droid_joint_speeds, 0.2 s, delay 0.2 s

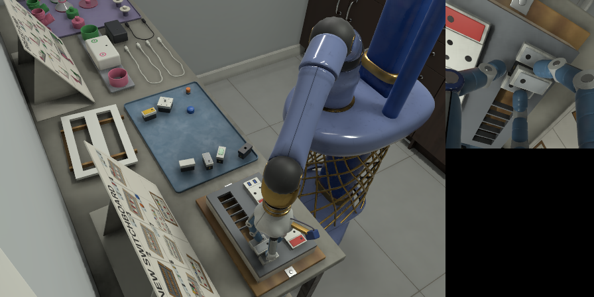R joints -32 49 6 70 -3 61 40, 529 342 82, -1 3 -100, 100 -4 -1, 35, tips 0 -25 147, 22 13 146, -22 13 146. Torso joints 523. Base. Camera 891 677 927, -36 -57 -74, -87 49 5

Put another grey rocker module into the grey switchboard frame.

[-0.05, 0.04, -0.05, -0.20, -0.06, 0.16, 0.02, 0.75, 0.000, 0.000, 0.000, 0.000, 0.000, 0.000, 0.000, 0.000, 0.000, 0.000, 0.000, 0.000, 0.00]
